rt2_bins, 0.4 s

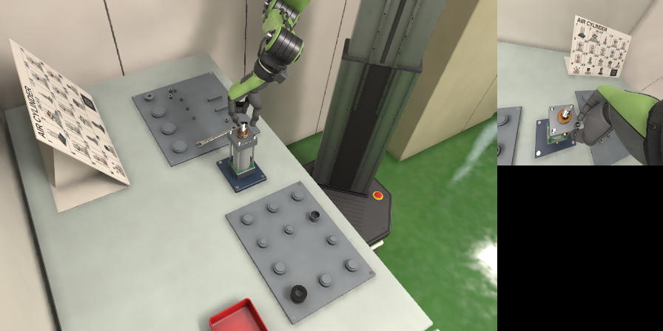R 398 -346 162, 16 16 -97, 14 -98 -14, 9, tips 15 29 125, 15 64 125, 6 43 74, -10 40 66. Base. Camera 1123 -170 881, -62 -14 -77, -26 97 3

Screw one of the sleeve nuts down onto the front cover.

0 128 128 128 114 141 184 230 128 128 128 128 128 128 128 128 128 128 128 128 128 128 128
